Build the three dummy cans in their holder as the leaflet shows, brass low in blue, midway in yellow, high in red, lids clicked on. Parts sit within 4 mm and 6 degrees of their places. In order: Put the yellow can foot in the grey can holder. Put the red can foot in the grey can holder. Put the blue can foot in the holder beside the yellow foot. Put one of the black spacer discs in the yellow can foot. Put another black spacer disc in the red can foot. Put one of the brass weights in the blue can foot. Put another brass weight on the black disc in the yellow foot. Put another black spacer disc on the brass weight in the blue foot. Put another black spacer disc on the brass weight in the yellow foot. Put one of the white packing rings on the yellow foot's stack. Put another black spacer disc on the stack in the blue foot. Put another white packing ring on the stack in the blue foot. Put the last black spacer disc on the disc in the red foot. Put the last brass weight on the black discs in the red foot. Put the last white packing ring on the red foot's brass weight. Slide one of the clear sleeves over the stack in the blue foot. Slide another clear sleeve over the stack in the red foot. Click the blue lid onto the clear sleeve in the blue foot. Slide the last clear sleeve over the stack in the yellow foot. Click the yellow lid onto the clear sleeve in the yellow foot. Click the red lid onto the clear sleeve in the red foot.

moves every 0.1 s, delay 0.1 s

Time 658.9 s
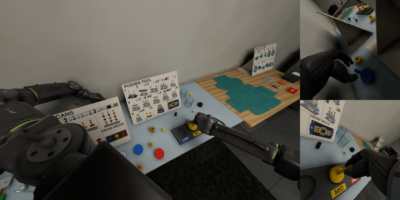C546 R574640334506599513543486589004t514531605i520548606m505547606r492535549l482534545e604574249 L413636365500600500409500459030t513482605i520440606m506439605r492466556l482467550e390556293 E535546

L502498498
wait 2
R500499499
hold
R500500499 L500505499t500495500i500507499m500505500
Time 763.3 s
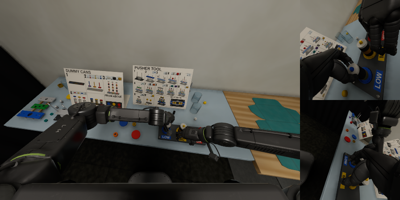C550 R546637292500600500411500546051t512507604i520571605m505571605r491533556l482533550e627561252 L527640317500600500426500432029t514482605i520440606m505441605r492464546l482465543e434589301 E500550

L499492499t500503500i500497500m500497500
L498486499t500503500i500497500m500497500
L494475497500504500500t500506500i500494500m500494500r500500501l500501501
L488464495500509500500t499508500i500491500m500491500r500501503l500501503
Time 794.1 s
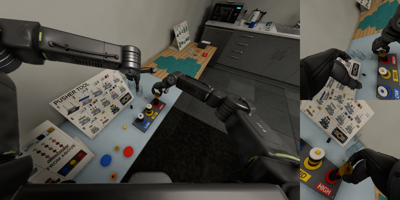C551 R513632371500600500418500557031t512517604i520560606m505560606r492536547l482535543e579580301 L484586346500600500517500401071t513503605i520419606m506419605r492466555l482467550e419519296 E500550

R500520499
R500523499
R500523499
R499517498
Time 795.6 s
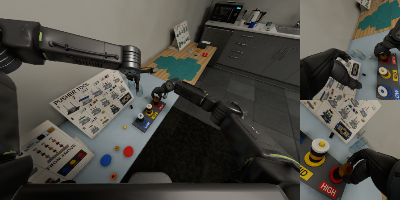C550 R513643371500600500418500557034t512514605i520562606m505561606r492536547l482535543e575585300 L484586346500600500517500401071t513503605i520419606m506419605r492466555l482467550e420519296 E500550

R502470498500503500500t500495500i500506500m500507500r500499501l500499501
R504459497500507500500t501492500i500509500m500510500r500498503l500500502e516480502
R510451495500514500500t501494500r500499505l500499503e523476501
R517450492500520500500l501498503e528476497
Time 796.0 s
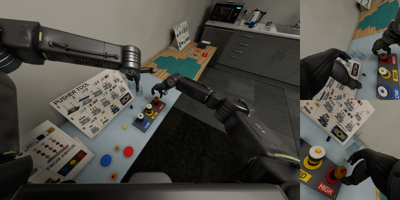C550 R514632371500600500421500561049t512508605i520570606m505570606r492534549l481535544e579581300 L484586346500600500517500401071t513503605i520419606m506419605r492466555l482467550e420519296 E500550

R524451490500523500500r500500502l501498504e529479494
R527453489500525500500r500500502e528479492
R529454489500525500500l500500503e527478491
R530455489499525500500r500500502e524479491
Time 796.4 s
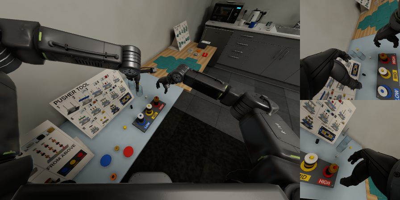C550 R522616368500600501441500580053t513506605i520572606m505572606r492534553l482533549e589573298 L484586346500600500517500401071t513503605i520419606m506419605r492466555l482467550e419519296 E500550

R531455488499525500500t500501500m500499500r500500502
R532456488499525500500
R532456488500525500500e520476490
R533457487500524500500e518467491
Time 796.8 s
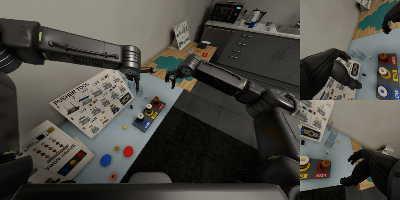C550 R532601364500600500467500594052t513507605i520572606m505571606r492534555l482533550e598566295 L484585346500600500517500401071t513503605i520419606m506419605r492466555l482467550e419519296 E500550

R531460488499523500500e517459491
R529465488499520500500e515460489
R524476490499514499500e511472491
R517486493e507482493
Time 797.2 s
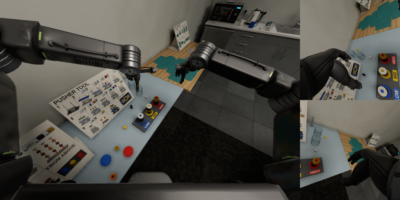C550 R543588360499600501492499600052t513507605i520572606m505571606r492534555l482533550e604554291 L484585346500600500517500401071t513503605i520419606m506419605r492466555l482467550e419520296 E500550

R510495496e504491496
hold
hold
hold
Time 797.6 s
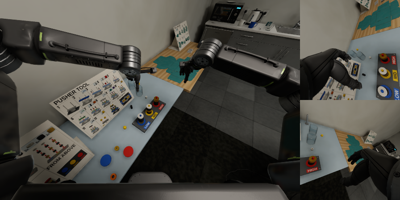C550 R546586359500600500496500600052t513507605i520572606m505571606r492534555l482533550e607550288 L484586346500600500517500401071t513503605i520419606m506419605r492466555l482467550e419519297 E500550

hold
B499501501
B498506506
B496513512
B493520518
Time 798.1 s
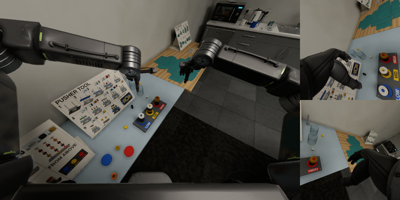C551 R546586359500600500496500600052t513507605i520572606m505571606r492534555l482533550e606550288 L484586346499600500517500401071t513503605i520419606m506419605r492466555l482467550e419519297 E500550

B490526524
B487532531
B485538536
B483543541
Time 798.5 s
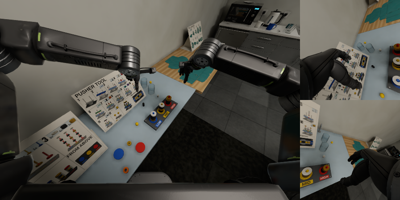C551 R546586359500600500496500600052t513507605i520572606m505571606r492534555l482533550e609550287 L483586345499600500517500402071t513503605i520419606m506419605r492466555l482467550e421519298 E500550

B481548546
B479552550
B477556554
B475560557
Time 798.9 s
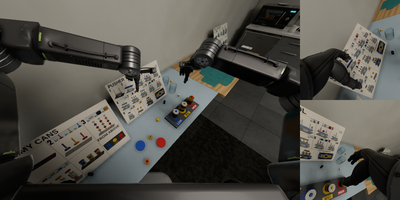C551 R546586359500600500496500600052t513507605i520572606m505571606r492534555l482533550e610550287 L484586345499600500517500401071t513503605i520419606m506419605r492466555l482467550e423519299 E500550

B474563560
B473564562
B473565563
B472566563
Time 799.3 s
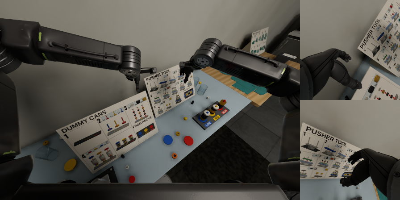C551 R547586359501600500496500600052t513507605i520572606m505571606r492534555l482533550e612550286 L484586345500600500517500401071t513503605i520419606m506419605r492466555l482467550e425519299 E500550

B472567564
B472566564
B473565562
B474563560
